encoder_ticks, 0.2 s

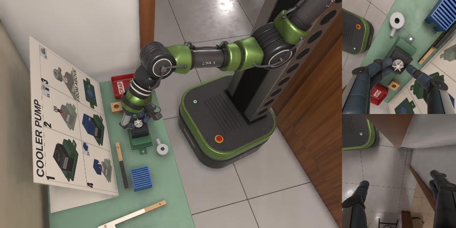R joints 17 16 60 -12 -114 -18, 453 -357 714, 0 0 -100, 100 0 0, 126, tips 0 -75 146, 12 74 147, -12 74 147. L joints -9 17 85 -19 -66 -150, 631 162 870, 0 0 -100, 95 31 0, 30, tips 0 24 145, 12 -23 147, -12 -24 146. Torso joints 666. Camera 780 554 1624, -29 -42 -86, -89 45 8
2243,2229,2731,1912,749,1840,126,0,-75,146,12,74,147,-12,74,147,1941,2238,3018,1833,1295,336,30,0,24,145,12,-23,147,-12,-24,146,666

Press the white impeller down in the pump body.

2243,2229,2731,1912,749,1840,126,0,-75,146,12,74,147,-12,74,147,1940,2242,3031,1835,1280,330,24,0,20,145,12,-19,147,-12,-20,146,666
